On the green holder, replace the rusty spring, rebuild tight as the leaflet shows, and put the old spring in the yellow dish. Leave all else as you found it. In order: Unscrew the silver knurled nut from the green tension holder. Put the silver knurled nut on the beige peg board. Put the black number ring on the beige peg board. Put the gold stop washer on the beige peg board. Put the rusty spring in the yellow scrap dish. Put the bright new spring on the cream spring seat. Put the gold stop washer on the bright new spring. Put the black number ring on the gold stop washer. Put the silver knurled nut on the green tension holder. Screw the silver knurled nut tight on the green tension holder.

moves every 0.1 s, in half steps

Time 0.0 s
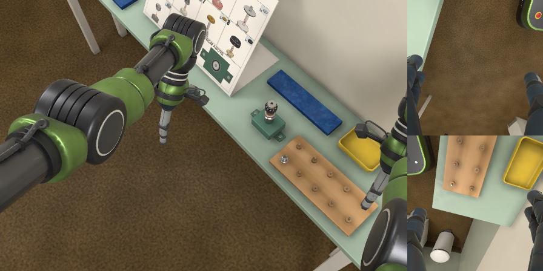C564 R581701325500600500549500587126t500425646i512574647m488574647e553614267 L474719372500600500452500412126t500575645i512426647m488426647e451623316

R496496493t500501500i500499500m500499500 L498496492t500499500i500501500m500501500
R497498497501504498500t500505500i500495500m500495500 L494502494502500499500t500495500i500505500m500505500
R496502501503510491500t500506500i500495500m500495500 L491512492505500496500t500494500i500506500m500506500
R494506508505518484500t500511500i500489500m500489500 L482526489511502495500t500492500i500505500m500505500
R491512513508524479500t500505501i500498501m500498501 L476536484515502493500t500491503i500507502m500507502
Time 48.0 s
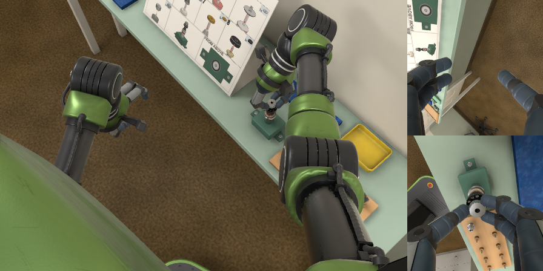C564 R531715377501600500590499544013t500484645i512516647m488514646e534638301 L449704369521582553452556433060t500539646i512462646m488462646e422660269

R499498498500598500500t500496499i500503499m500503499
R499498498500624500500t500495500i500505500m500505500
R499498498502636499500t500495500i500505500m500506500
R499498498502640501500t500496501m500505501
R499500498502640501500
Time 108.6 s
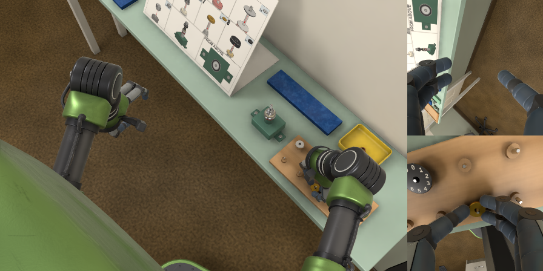C564 R556738331502600497552496414012t500485644i512514646m488514646e527663242 L449704369521582553452556433060t500539646i512462646m488462646e422660269

Rt500508497
Rt500509497i500493498m500493498
hold
hold
R499492496
R499482496
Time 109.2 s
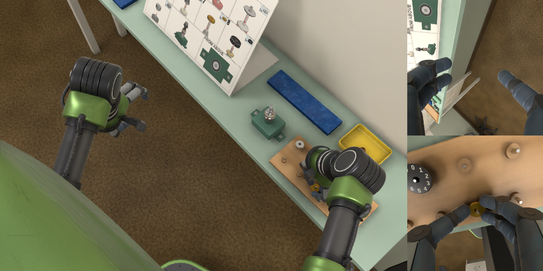C564 R556738331502600496552496414012t500485644i512514646m488514646e527663242 L449704369521582553452556433060t500539646i512462646m488462646e422660269

R499466496
R497456497
R495450504
R490448516
R479446540
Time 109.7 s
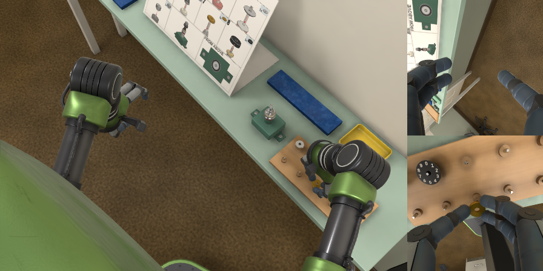C564 R556730331502600496551496414012t500486644i512514646m488514646e527663241 L449704369521582553452556433060t500539646i512462646m488462646e422660269

R465446565
R453442587
R447440600
R444436603
R444436603
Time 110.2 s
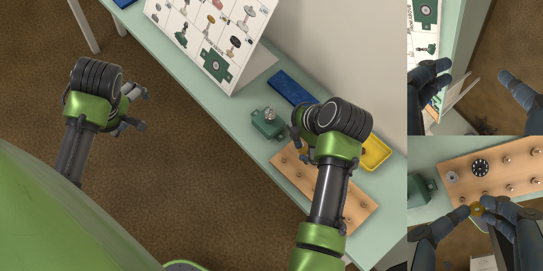C564 R546718349503600496552495414012t500486644i512514646m488514646e530661253 L449704369521582553452556433060t500539646i512462646m488462646e422660269

R444444605
R443456607
R447476600
R452492588
R465508563
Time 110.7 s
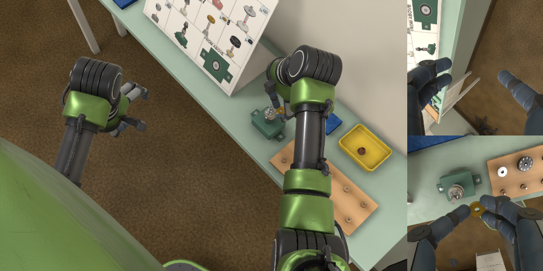C564 R535710371503600496552495414012t500486644i512514646m488514646e530656273 L449704369521582553452556433060t500539646i512462646m488462646e422660269

R479518540
R489520518502500501500
R495516506
R500510500
R499506498
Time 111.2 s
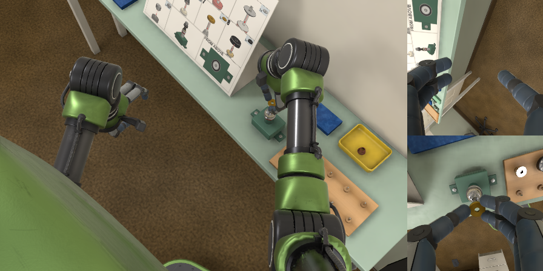C564 R532714377502600496552496414012t500486644i512514646m488514646e530654278 L449704369521582553452556433060t500539646i512462646m488462646e422660269

hold
hold
hold
R501500498
R499502498
R499504498
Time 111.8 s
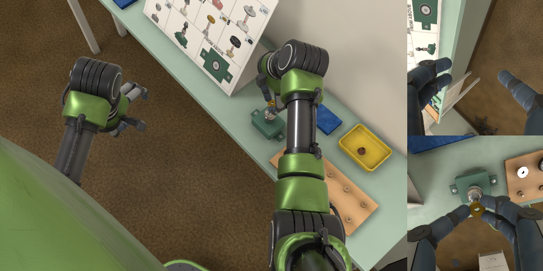C564 R532714377502600496551496414012t500486644i512514646m488514646e530654278 L449704369521582553452556433060t500539646i512462646m488462646e422660269

Rt500507498i500492497m500492497
hold
R499500498
hold
R499502498
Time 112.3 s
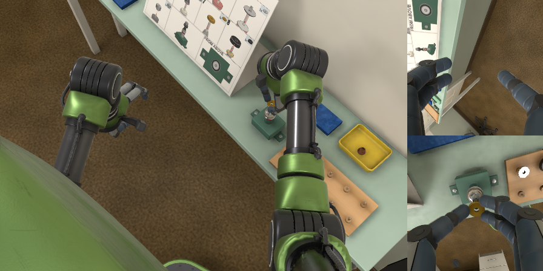C564 R531715377502600496551496414012t500485644i512514646m488514646e530654278 L449704369521582553452556433060t500539646i512462646m488462646e422660269

R499502498
hold
hold
R501500498
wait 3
R499502496t500509496m500493497
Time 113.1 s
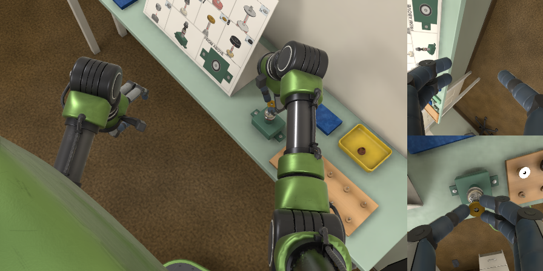C564 R532716377502600496552496414012t500485644i512514646m488514646e530654278 L449704369521582553452556433060t500539646i512462646m488462646e422660269

R499508496
R499512496
R499514498
R499512498
R499512498
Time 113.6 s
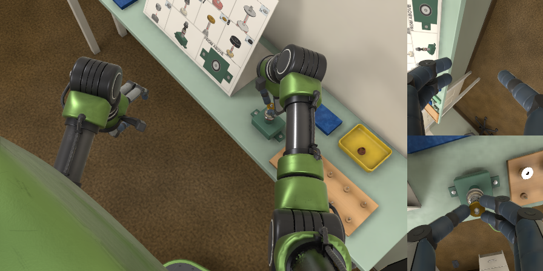C564 R531718377502600496552496414011t500485644i512514646m488514646e530654278 L449704369521582553452556433060t500539646i512462646m488462646e422660269

R499512498
R499512498
R499508498
R499506498
hold
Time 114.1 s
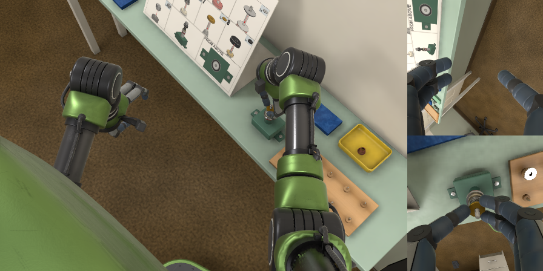C564 R531721377502600496551496414011t500485644i512514646m488514646e530653279 L449704369521582553452556433060t500539646i512462646m488462646e422660269

hold
hold
R499498496500502500500t500506498i500494498m500495498
Rt500502499i500498499m500498499
R499496496t500499500i500501500m500501500
R499492496t500498500i500502500m500502500
